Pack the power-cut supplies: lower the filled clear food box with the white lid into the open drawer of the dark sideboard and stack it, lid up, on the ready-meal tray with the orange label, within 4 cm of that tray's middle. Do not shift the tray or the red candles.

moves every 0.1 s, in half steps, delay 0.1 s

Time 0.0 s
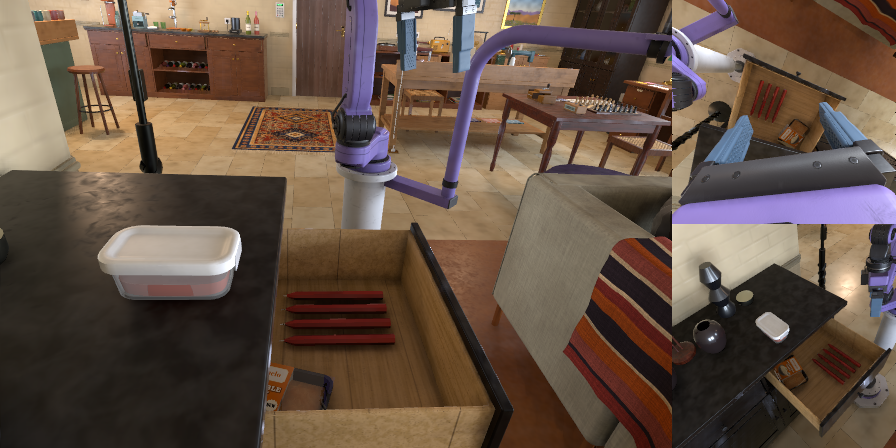C529 R544517414516599498559488420094e519482477

hold
R497502497500494500500
R488506490500486500500
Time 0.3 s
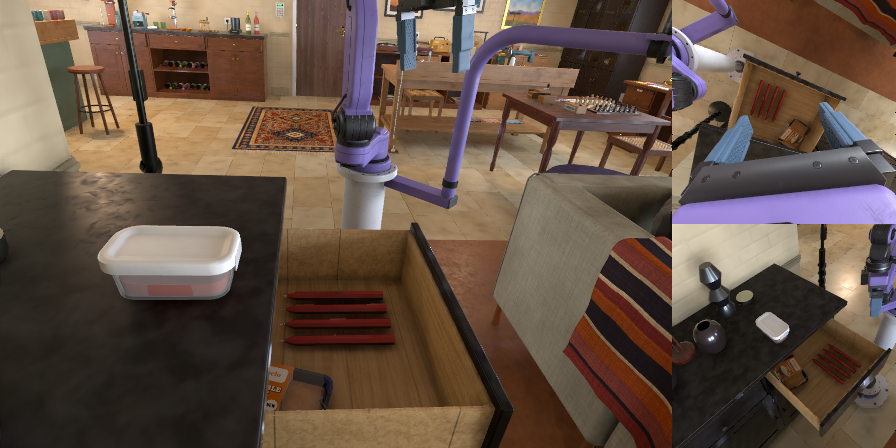C529 R543517414516599498560488421094e518482477

R480510484500474500500
R473516480501464498500
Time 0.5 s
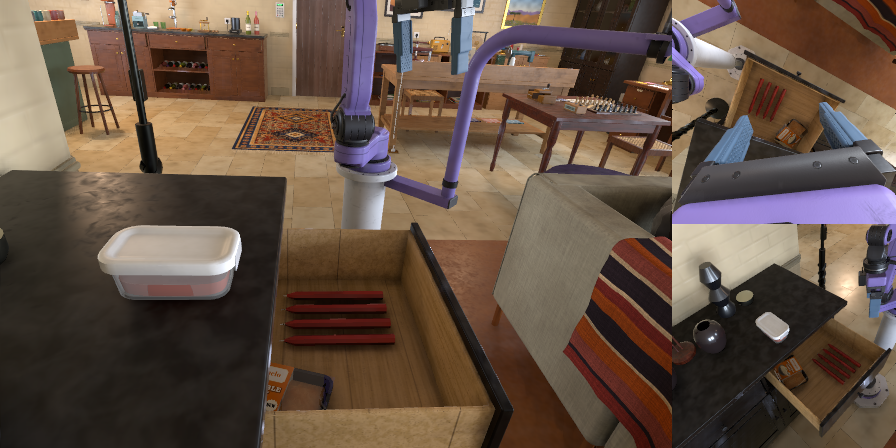C529 R542517413516599499565488425094e518482476

R466520473502454499500
R458524467502444499500
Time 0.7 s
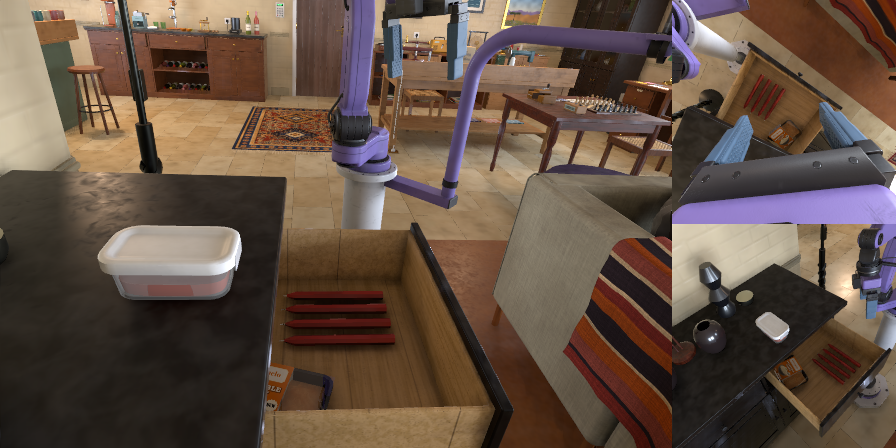C529 R538520409517598503579488440094e517483471

R452528465505438497500
R448532464507436498500
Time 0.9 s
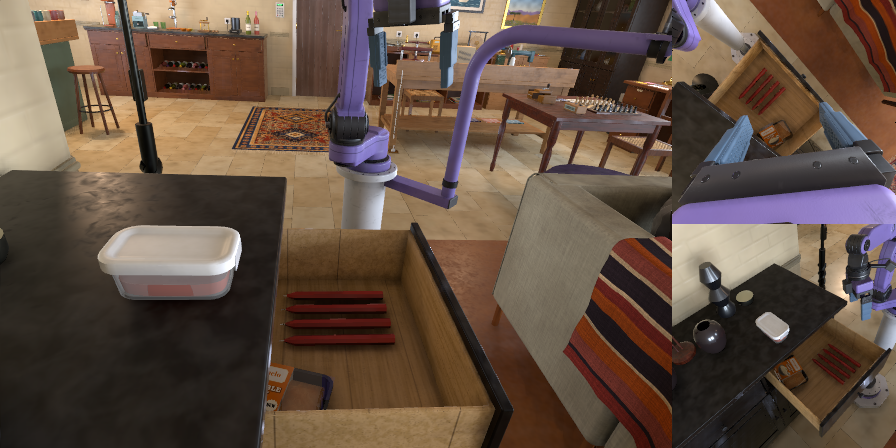C529 R534522406517598507588488454094e517483468

R448534464508434500500
R448536464510434501500
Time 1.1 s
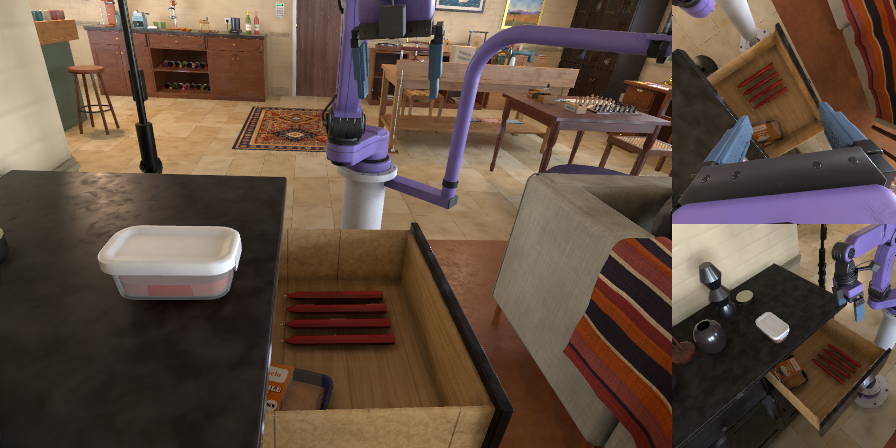C529 R526527401514598516598489483094e515485458

R448536464512436501500
R444536463513436504500
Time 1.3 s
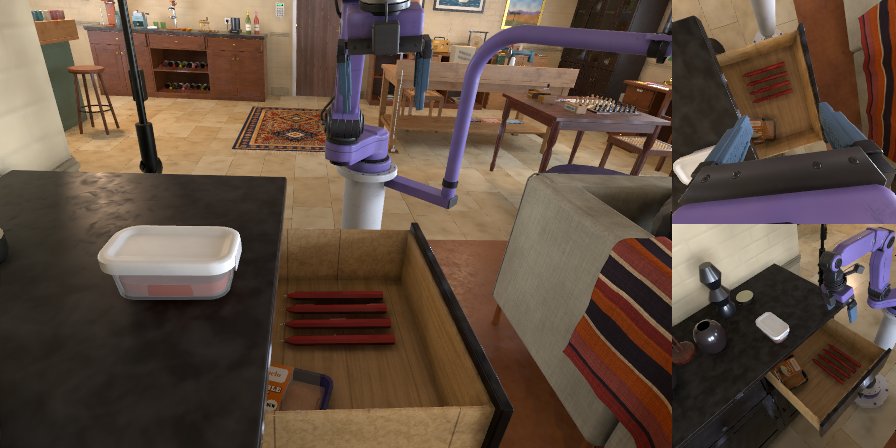C529 R521531397508597524599490507094e514488450

R444538463515436506500
R446540463516436509500
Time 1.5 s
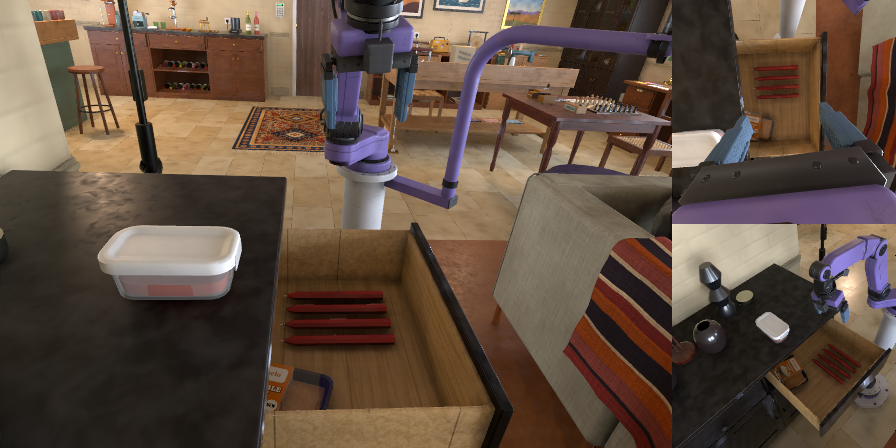C529 R516534394502596529596490525094e514490446

R444540463515436513500
R444540463514436515500
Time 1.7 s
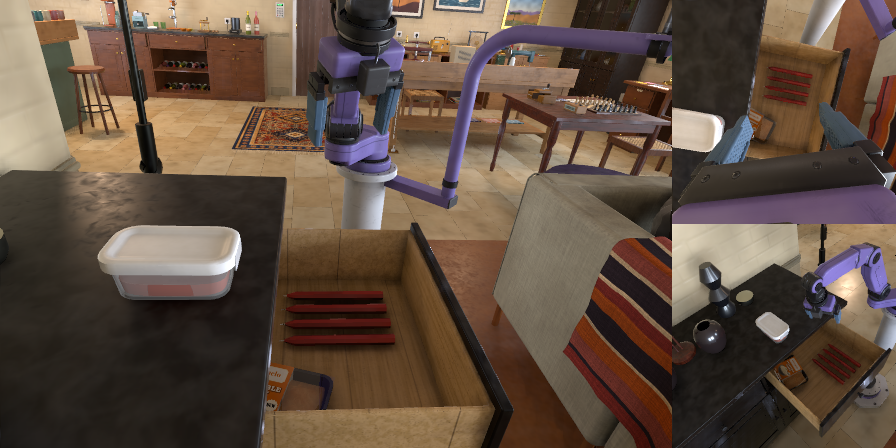C529 R510538390491594534588491547094e514494439

R445540461514438517500
R443542459513438520500
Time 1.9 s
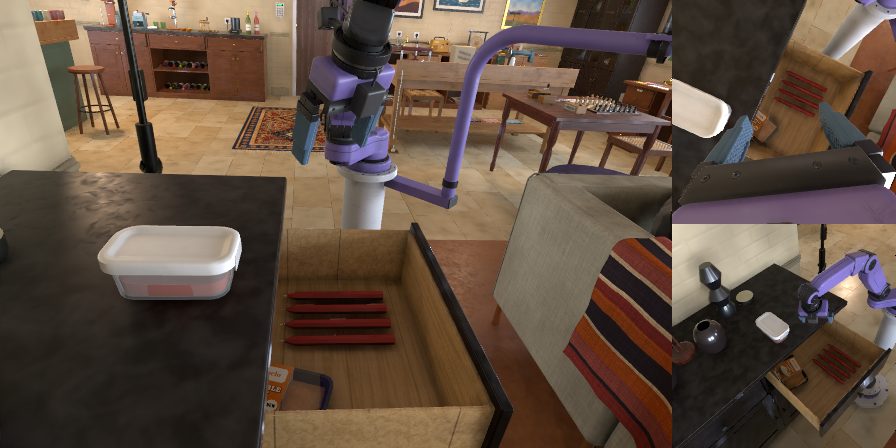C529 R502544385474590535571493570094e515499432

R443544459510438522500
R444544457510438524500
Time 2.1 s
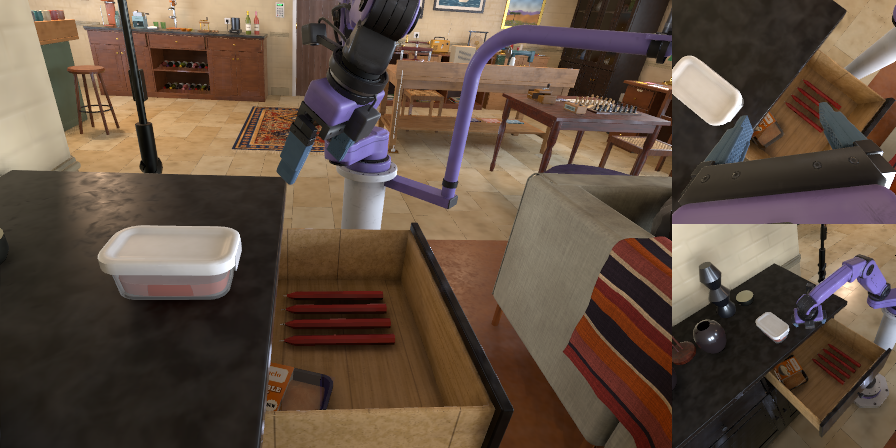C529 R495549380459585531553495585094e515501430

R446542455507440527500
R448542456502442528500
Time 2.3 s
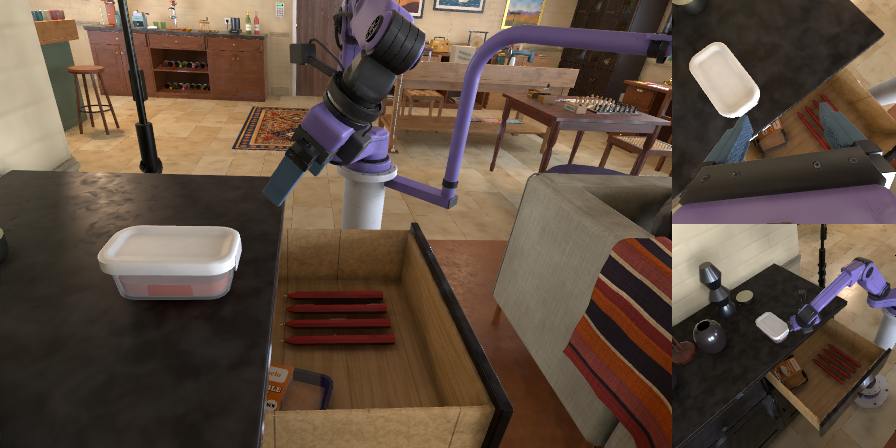C529 R489554375444580523532496594094e516502429

R455538460499448525500
R462532466498456522500
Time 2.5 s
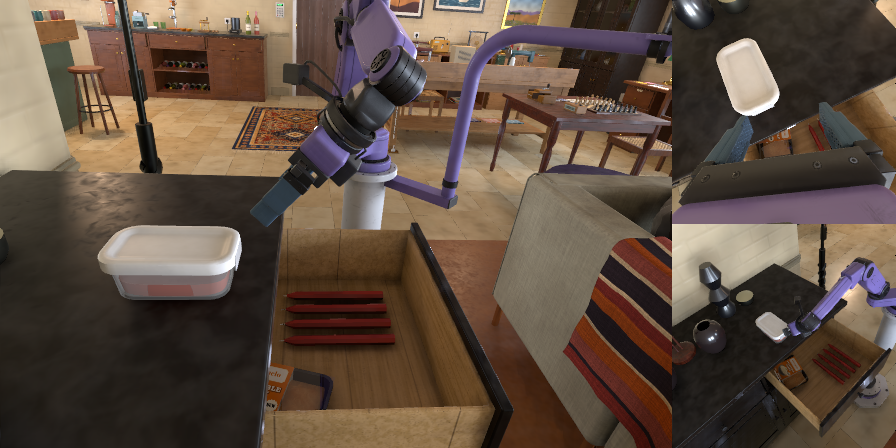C529 R485557372435575514517497598094e516502430

R470524473497466518500
R479518479496476513500
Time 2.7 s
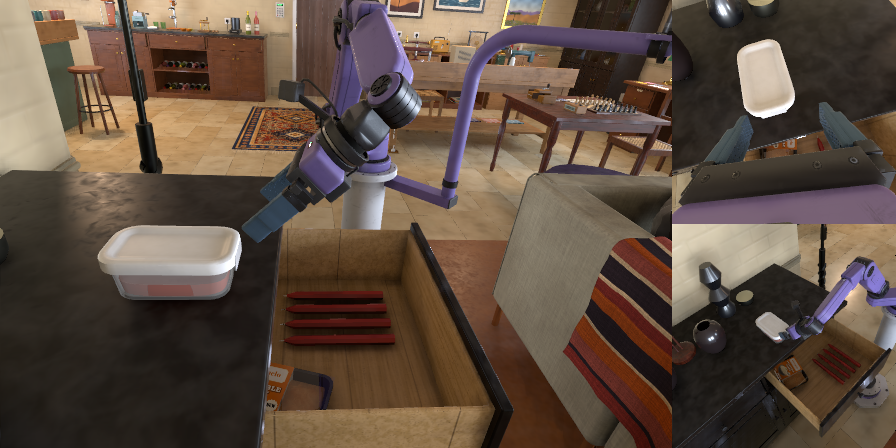C529 R481561368427568501500499600094e515502431

R489512486496486507500
R495506494497494503500
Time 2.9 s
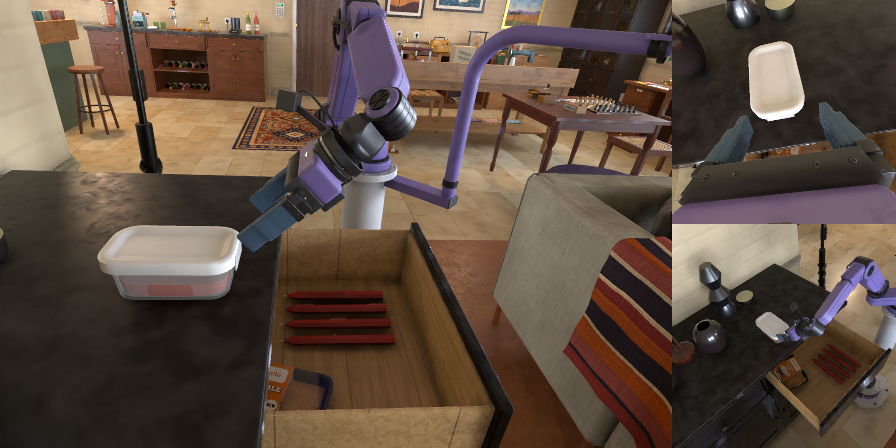C529 R479562366425566496494499600094e515502431

hold
hold
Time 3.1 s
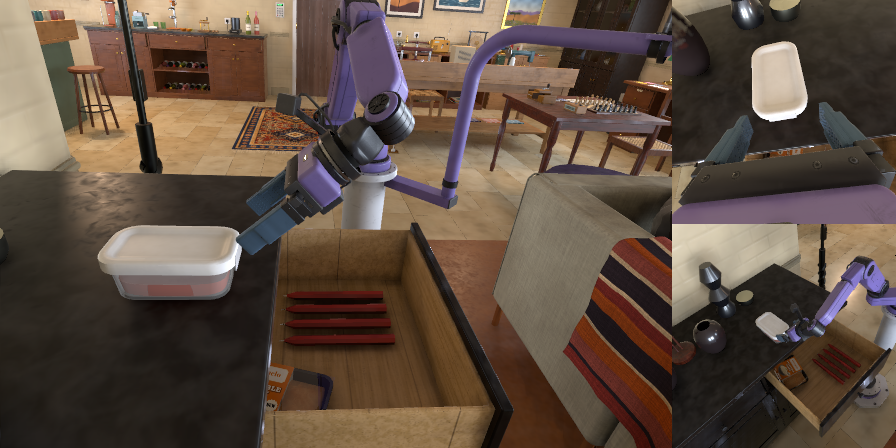C529 R479562366425565494493500600094e515502432

R502500501
R502512499501500504500
R501526496500500508500
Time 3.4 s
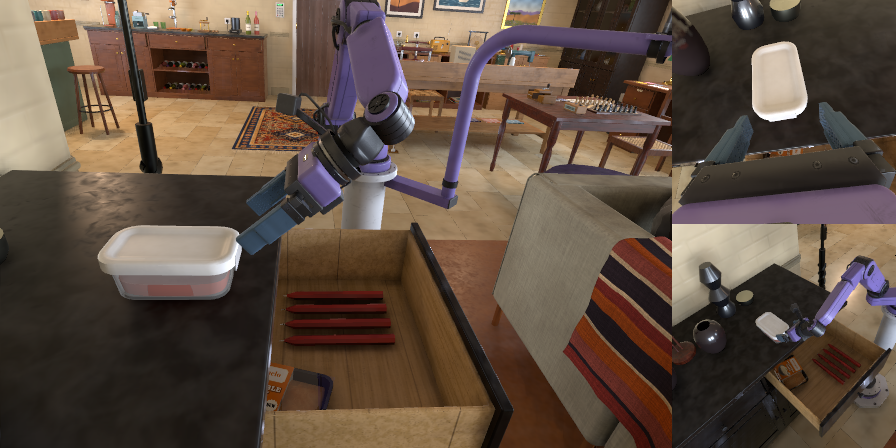C529 R479563366424565494493500600094e515503431

R500540494500500515500
R496546493499502518500
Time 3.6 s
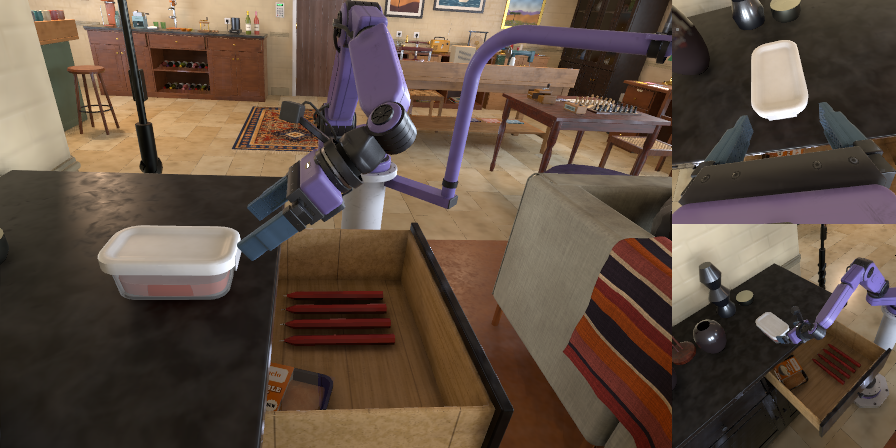C529 R479565366423563494493500600094e515503430

R489546495497502524500e508544471
R478542496498500529500
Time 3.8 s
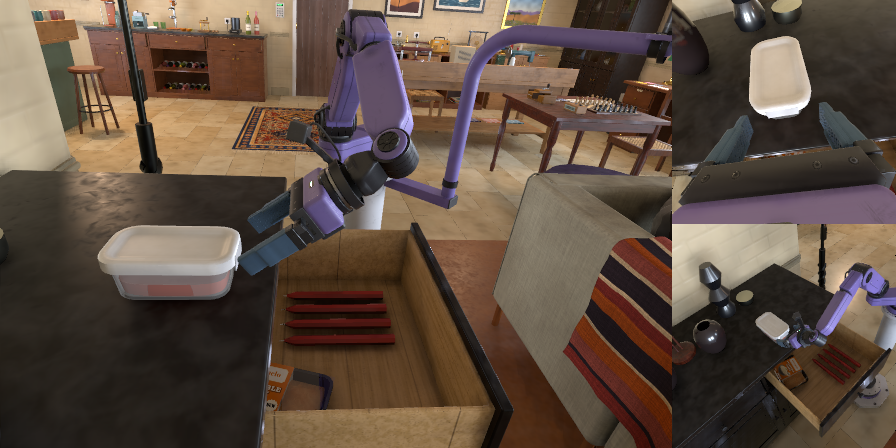C529 R479572364417555495494500600094e517510425

R470532495499500527500
R466520496499500525500
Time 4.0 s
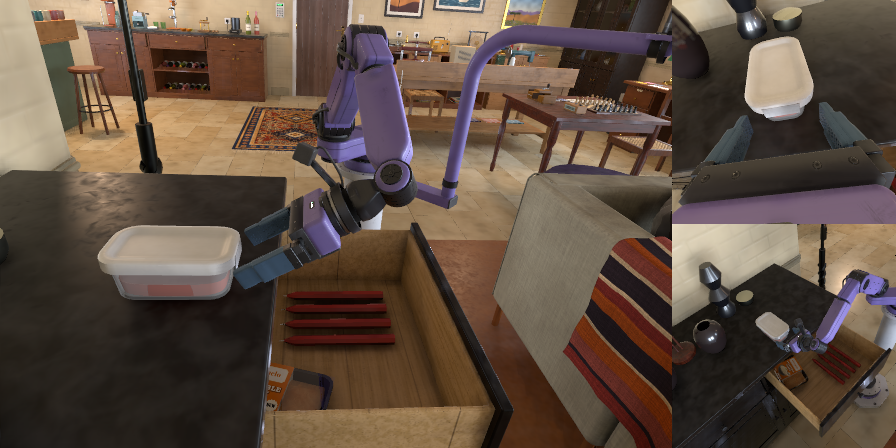C529 R477575364412548495494500600094e517512424

R466512496498500520500
R468508497498500514500
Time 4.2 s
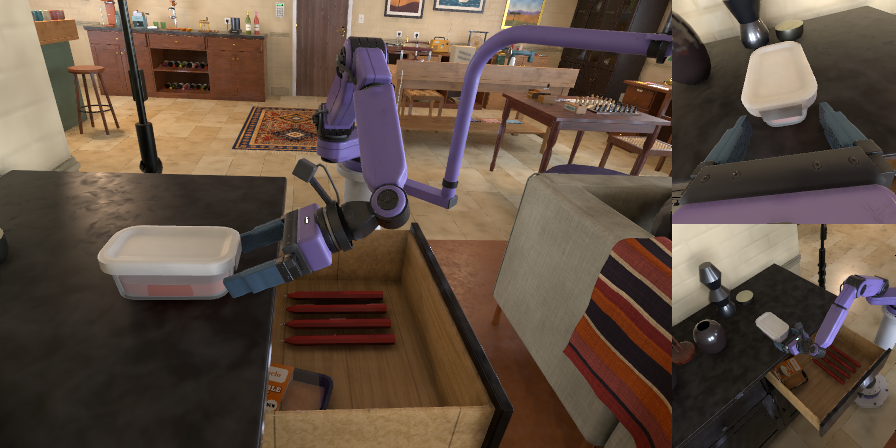C529 R473578364408539494494500600094e517516421

R471506498499500510500
R473506500500500508500
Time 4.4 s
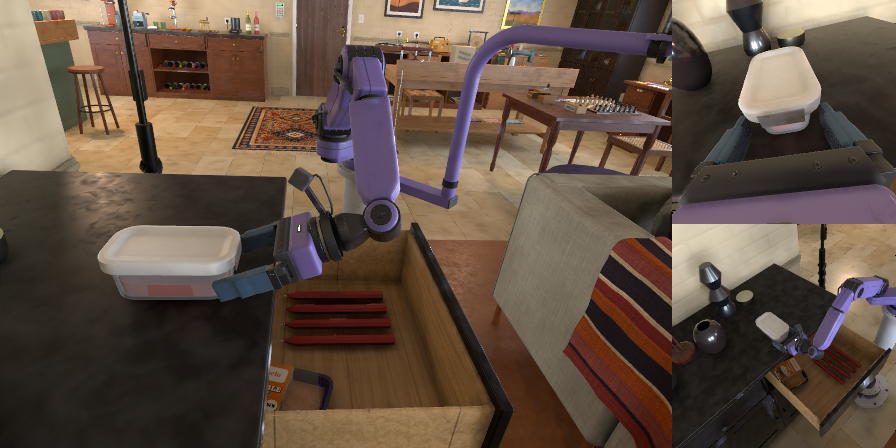C529 R468579363406533494494500600094e515519419

R475506499
R477506500499500504500
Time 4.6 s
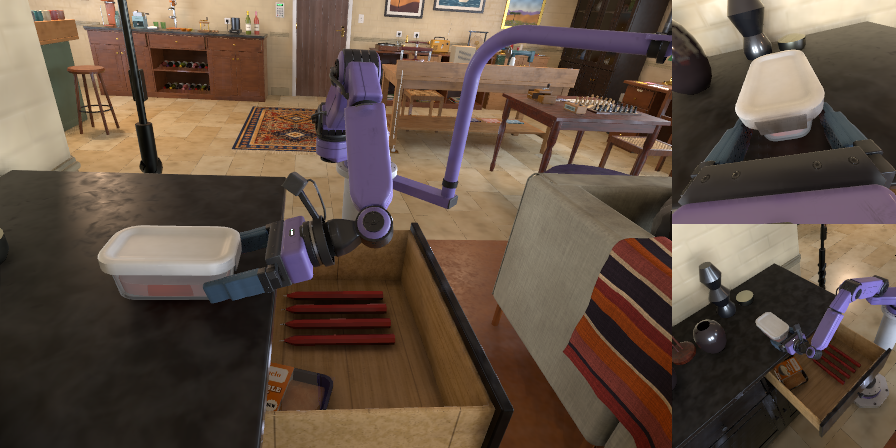C529 R466579363405531494494500600094e515520419

R488504499
hold
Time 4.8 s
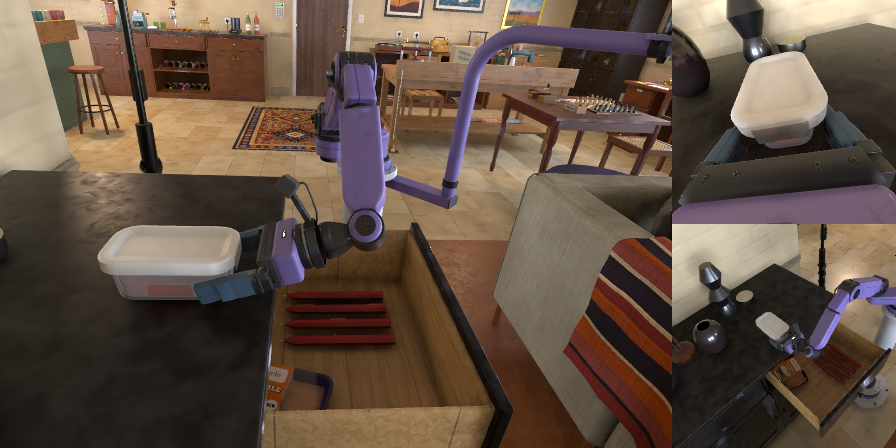C529 R464580363405529494494500600094e513521419

hold
hold
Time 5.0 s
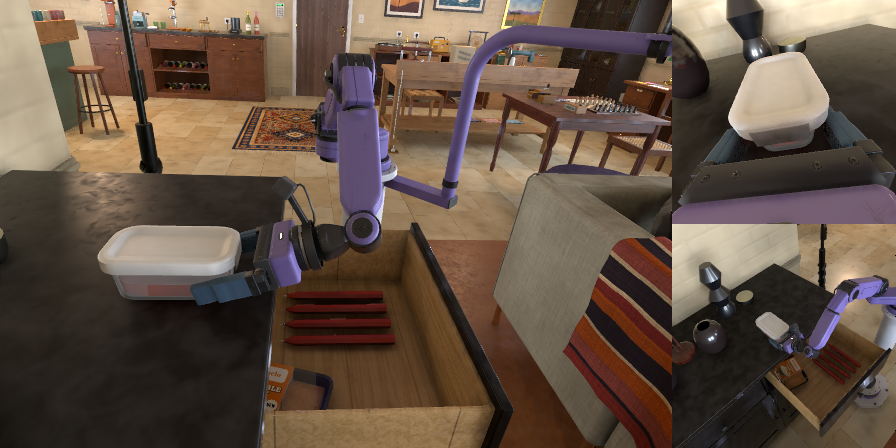C529 R463580363405529494494500600094e513521419

R502500501502500501460
R500500500502500501460
R500500500500500500460
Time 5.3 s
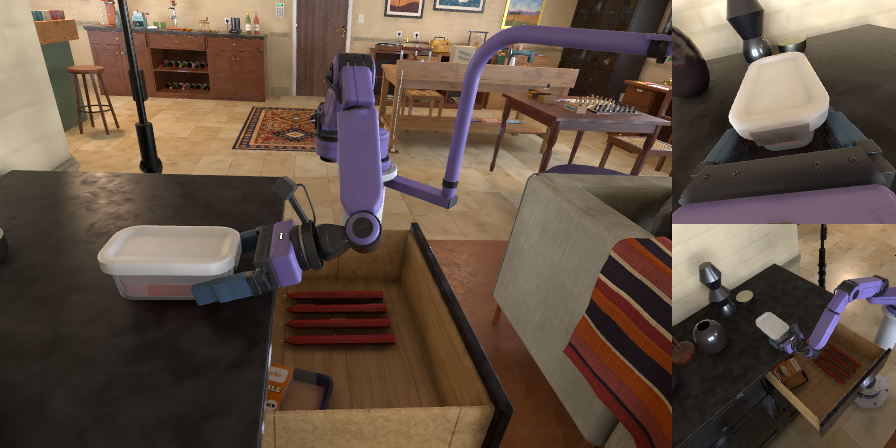C529 R463580363404529494494500600094e513521419

hold
R500500500500500500460
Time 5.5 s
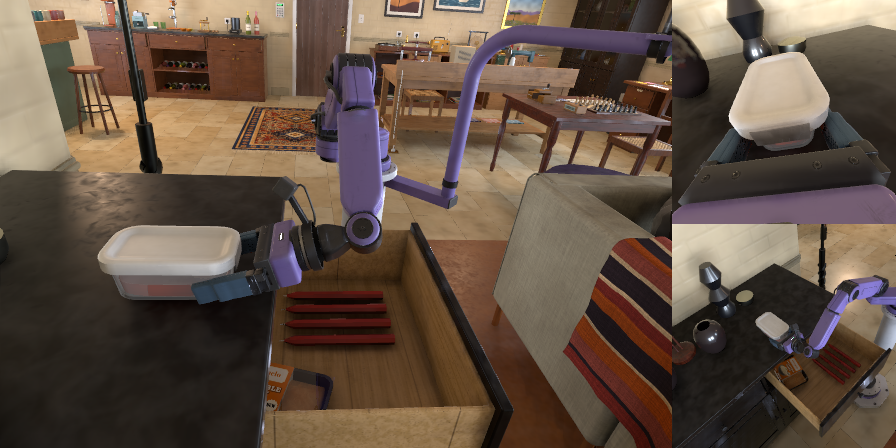C529 R463580363404529494494500600079e513521419

R500500500500500500490
R498496499499500502490
R496492499500500506490
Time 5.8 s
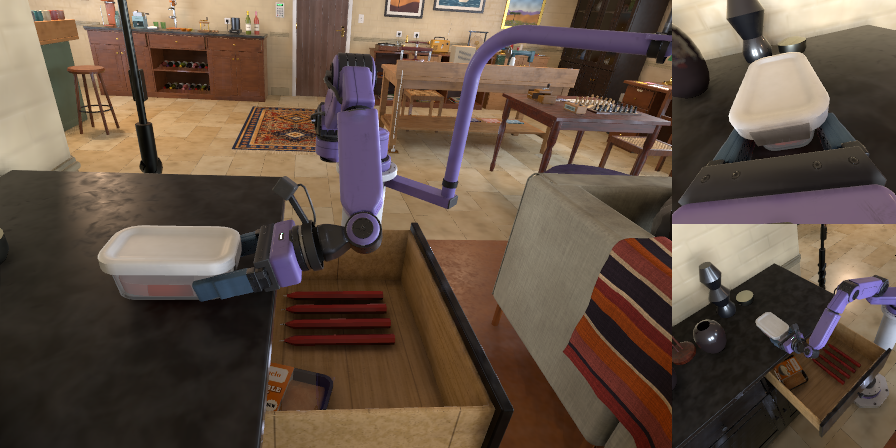C529 R463580363404529494494500600079e513521419

R494486500499500512500
R494484500498500514500
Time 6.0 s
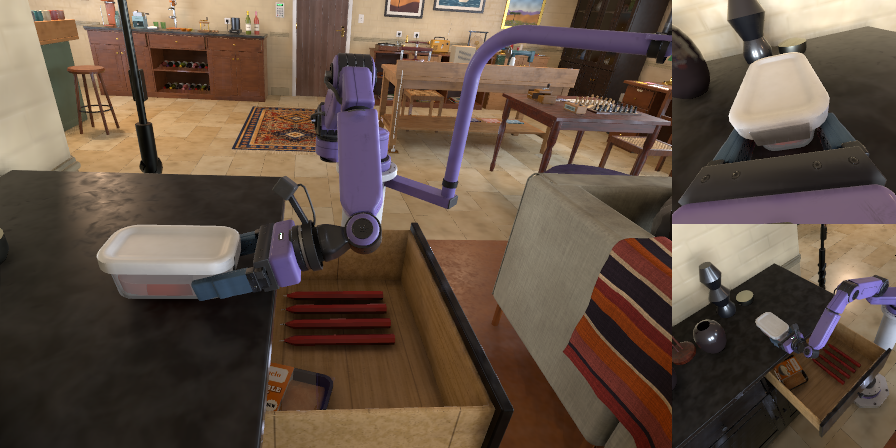C529 R463579363404526494494500600079e513522418

R494484500498500514500
R494484498498500514500
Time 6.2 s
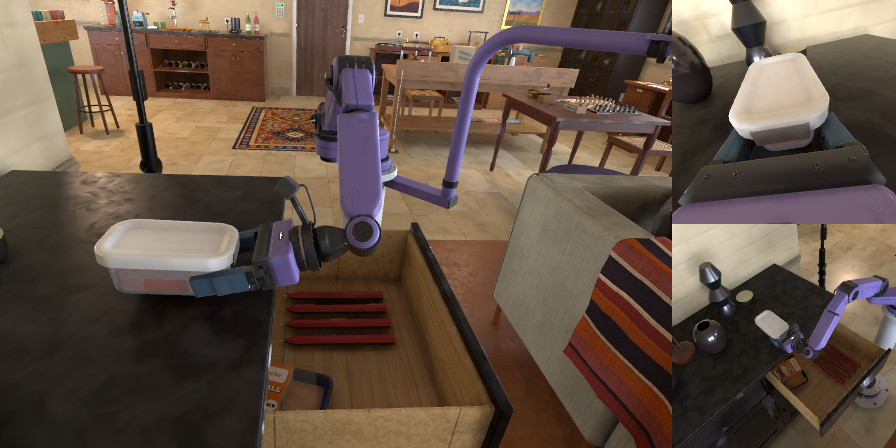C529 R462578363403522494494500600079e513522418

R496480499499500510500
R498476499500500506500
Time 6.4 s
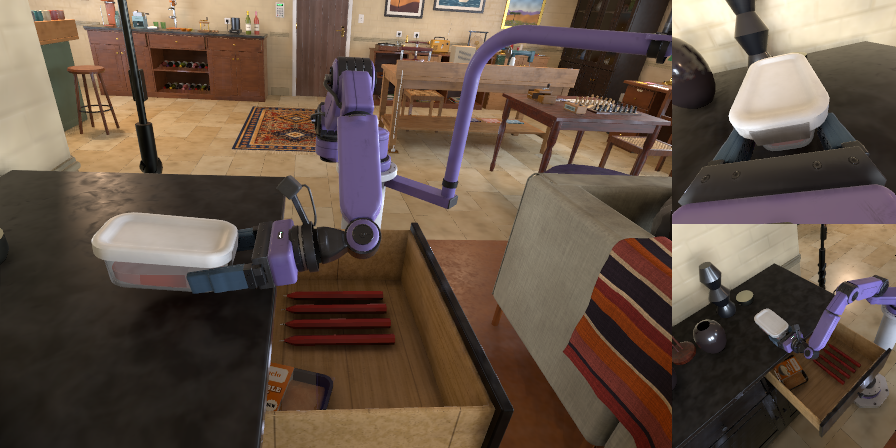C529 R461576363402517494494500600079e513523418

R499474502
R499472502
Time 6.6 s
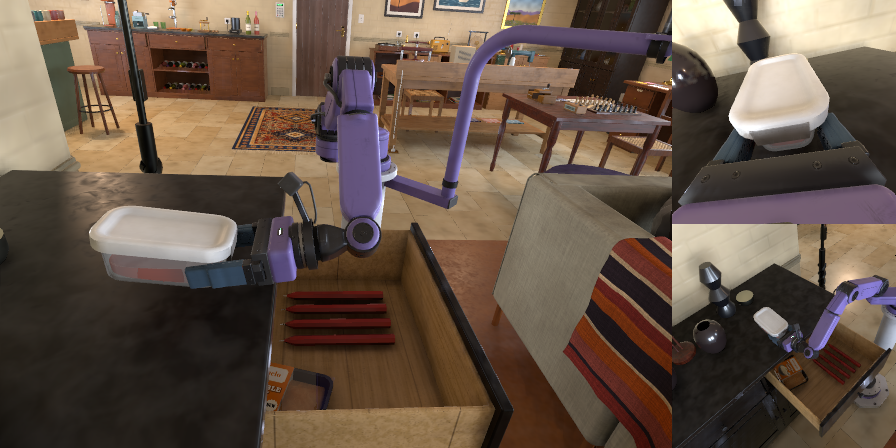C529 R461574363401516494494500600079e513522418

R500476500
hold
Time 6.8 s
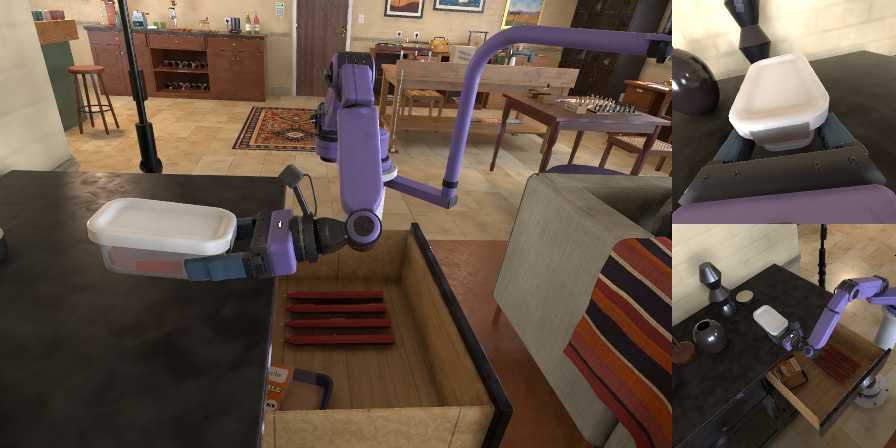C529 R461570363401516494494500600079e513519419

hold
hold
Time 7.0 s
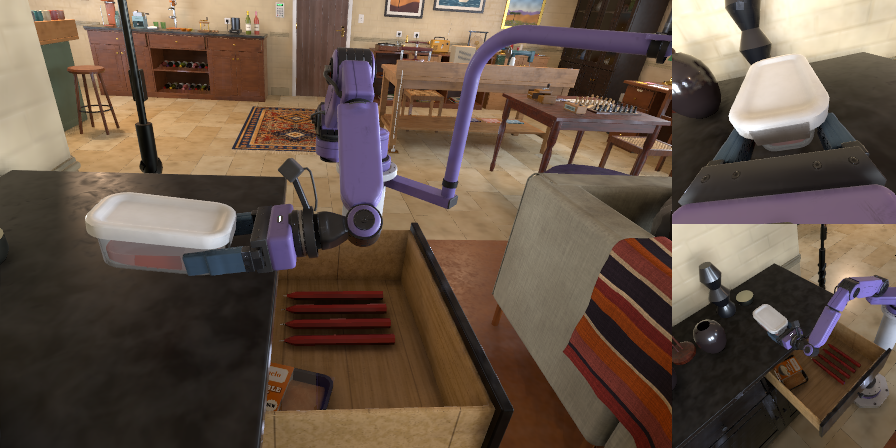C529 R461570363401516494494500600079e513519419

R510498501500494500500
R522496502500488500500
